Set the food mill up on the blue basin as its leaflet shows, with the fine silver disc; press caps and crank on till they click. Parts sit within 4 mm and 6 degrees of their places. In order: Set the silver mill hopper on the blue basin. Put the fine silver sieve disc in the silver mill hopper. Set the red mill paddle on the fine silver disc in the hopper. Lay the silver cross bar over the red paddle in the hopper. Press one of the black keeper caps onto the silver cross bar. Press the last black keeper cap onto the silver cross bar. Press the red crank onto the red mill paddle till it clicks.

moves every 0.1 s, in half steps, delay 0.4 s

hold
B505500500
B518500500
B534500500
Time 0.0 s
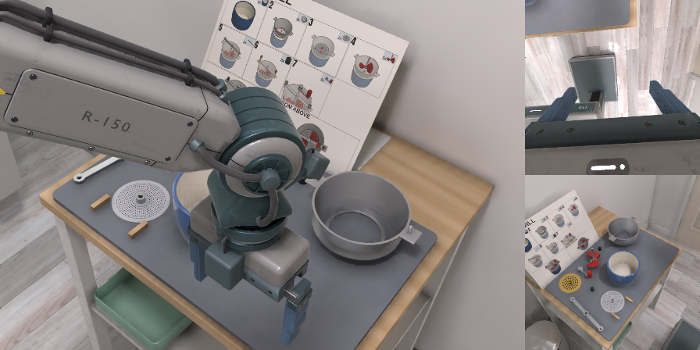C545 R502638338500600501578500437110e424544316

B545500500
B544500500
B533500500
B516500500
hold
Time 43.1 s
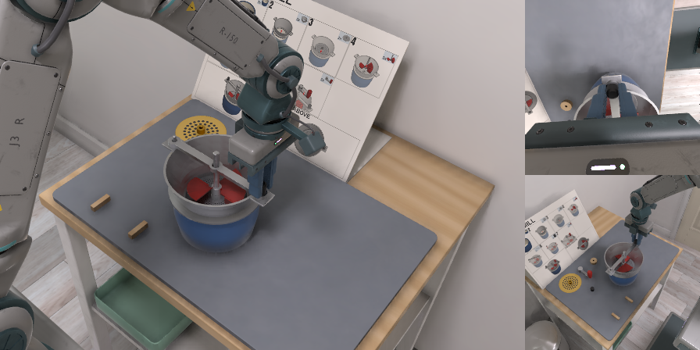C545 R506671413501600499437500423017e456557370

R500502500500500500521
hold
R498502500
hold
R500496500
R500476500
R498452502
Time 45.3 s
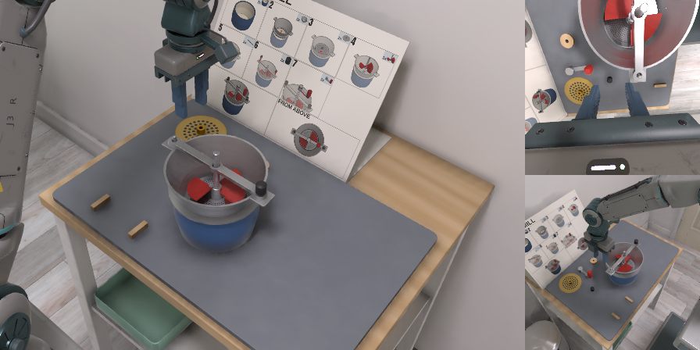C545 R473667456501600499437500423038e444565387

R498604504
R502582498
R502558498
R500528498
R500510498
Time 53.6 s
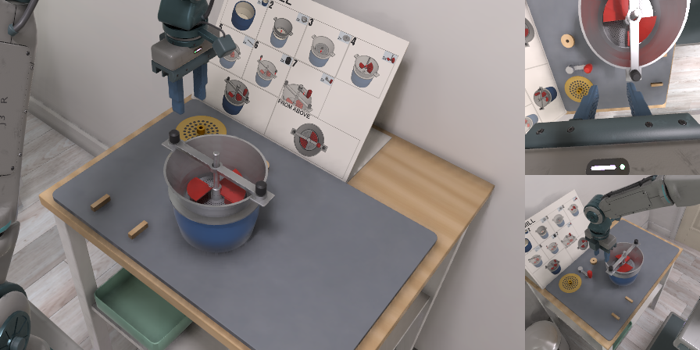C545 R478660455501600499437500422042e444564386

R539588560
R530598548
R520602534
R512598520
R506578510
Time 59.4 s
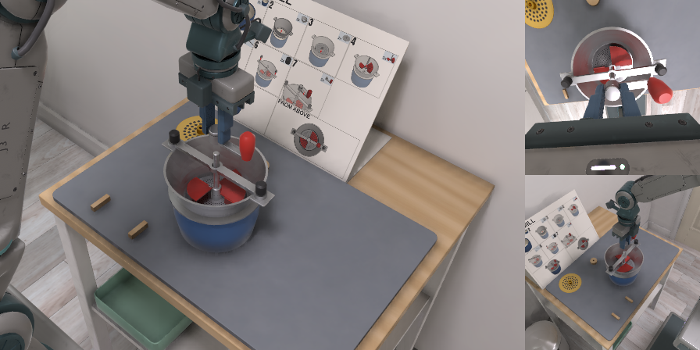C545 R490660427500600501575501434023e452553364

hold
hold
R500504500500498500500
R500508500
R500512500
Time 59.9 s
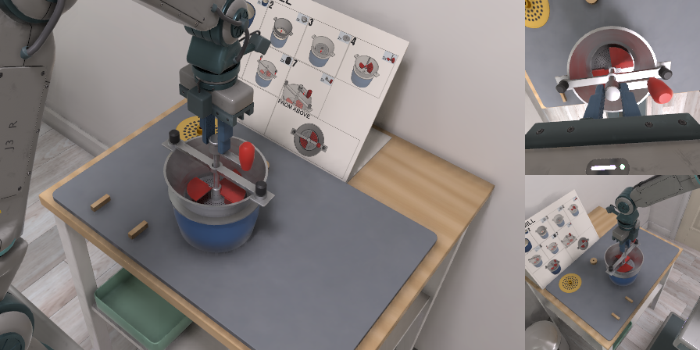C545 R490661427500600501575501434023e453554364

R500512500
R500512498
R500512498
R500512500
R500512500
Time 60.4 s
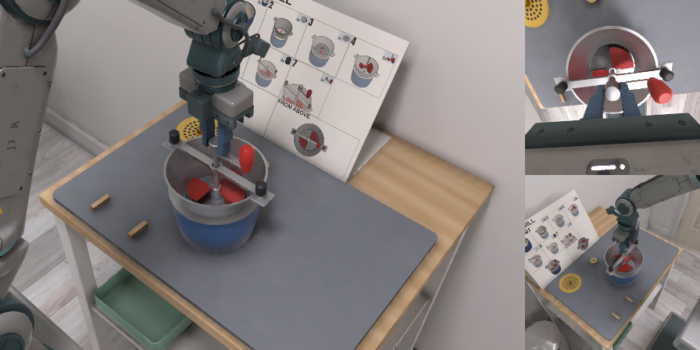C545 R490663427500600501576501435023e453555365

R500512500
R500512500
R500512500
R500510500
R500506500
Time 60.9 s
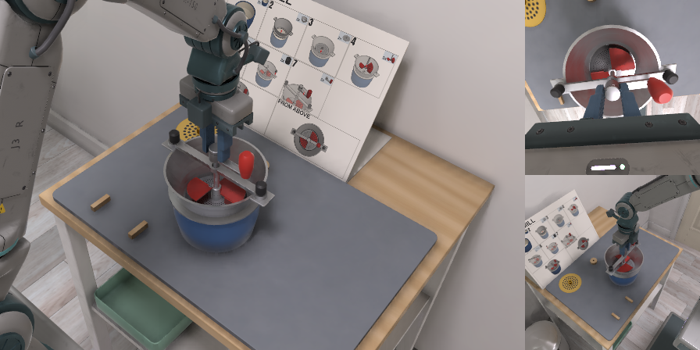C545 R489667427500600501576501435023e454555367

R500502500
R500500500
R500498500
hold
hold
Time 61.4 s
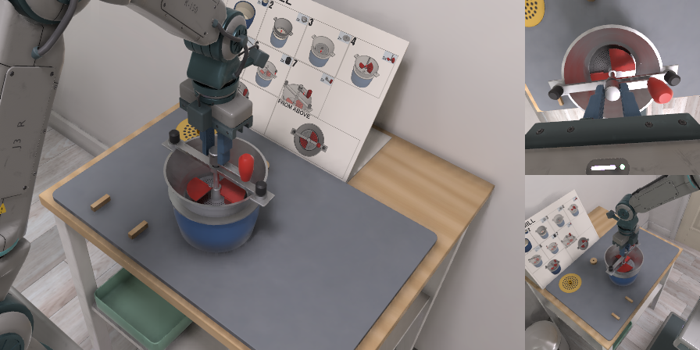C545 R489668427500600501576501435023e455556367

hold
hold
R500498500
hold
hold
R500500500
R500504500500500500527
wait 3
R500496500
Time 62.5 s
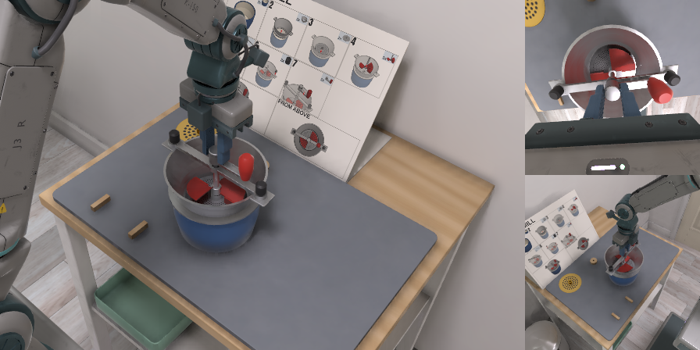C545 R489668427500600501576501435038e455556367

R500480500
R500460500
R500436498
R496420492
R482416476
R468422458
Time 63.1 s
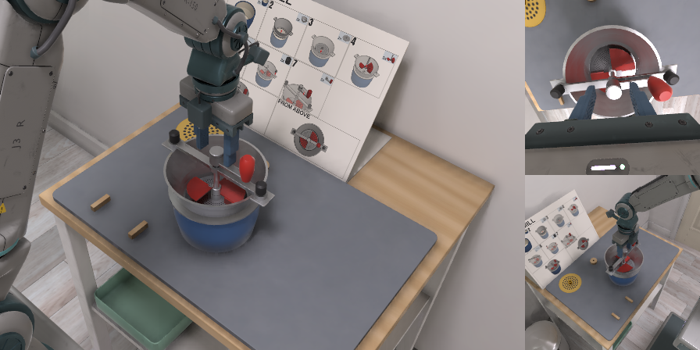C545 R489664427500600501576501435050e453555366

R460436446
R459450444
R466466456
R476478470
R488490486
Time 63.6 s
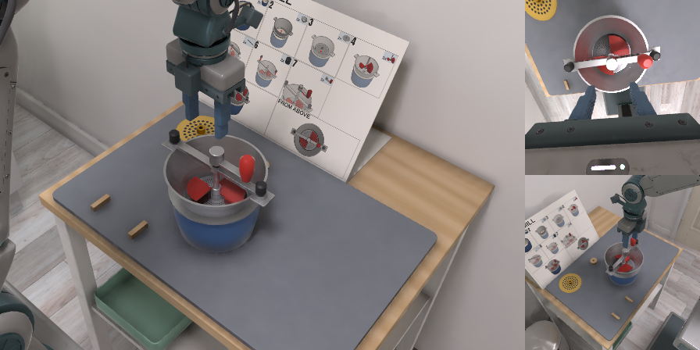C545 R484645420501600502576501435050e444548352

hold
hold
hold
hold
hold
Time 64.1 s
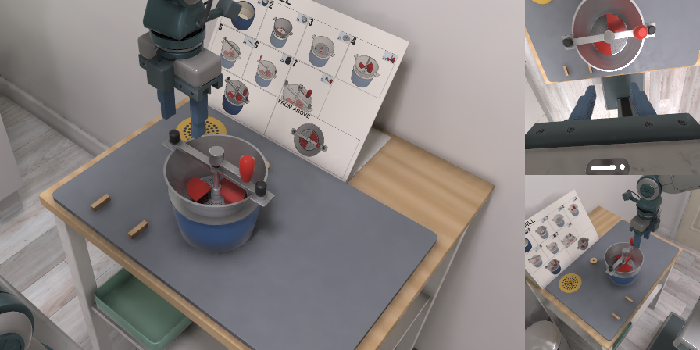C545 R479640413501600502576501435050e438546344

hold
hold
hold
hold
hold
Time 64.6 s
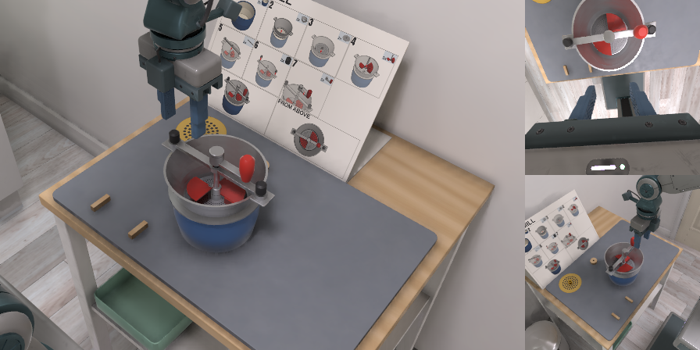C545 R479640413500600501576501435050e438546344

hold
hold
hold
hold
hold
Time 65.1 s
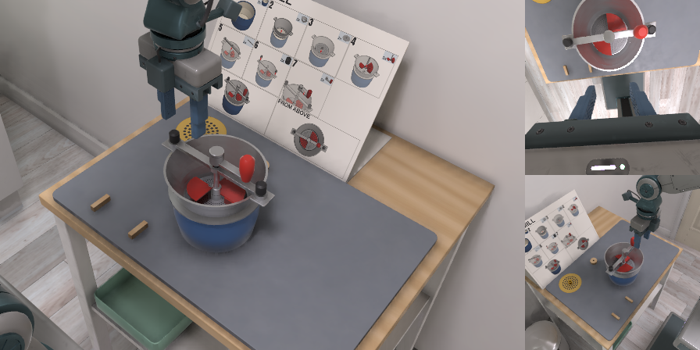C545 R479640413500600501576501435050e438546344

done
